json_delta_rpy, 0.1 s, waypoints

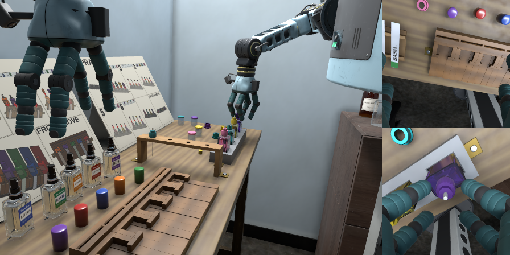R 288 -353 89, 0 0 -100, -68 -73 0, 28, tips 18 -22 131, 19 22 131, -19 22 131, -19 -22 131. L 538 284 220, 0 0 -100, 0 -100 0, 112, tips 19 66 131, 19 -66 131, -19 -66 131, -19 66 131. Base. Camera 349 613 301, 11 -96 -27, -99 -13 4

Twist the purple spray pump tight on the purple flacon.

{"right": {"position": {"x": -4.3, "y": -17.1, "z": 0.2}, "rotation": {"roll": 0.1, "pitch": 0.1, "yaw": 58.7}, "thumb": {"thumb_x": 0.0, "thumb_y": -0.3, "thumb_z": 0.2}, "index": {"index_x": 0.0, "index_y": -0.1, "index_z": 0.1}, "middle": {"middle_x": 0.0, "middle_y": 0.1, "middle_z": 0.0}, "ring": {"ring_x": 0.0, "ring_y": 0.5, "ring_z": 0.0}}, "left": {"position": {"x": -0.1, "y": 0.3, "z": -0.3}, "rotation": {"roll": 0.0, "pitch": -0.1, "yaw": 0.0}}, "base": {"forward": 0.0, "left": -0.8, "turn_left": 0.0}}
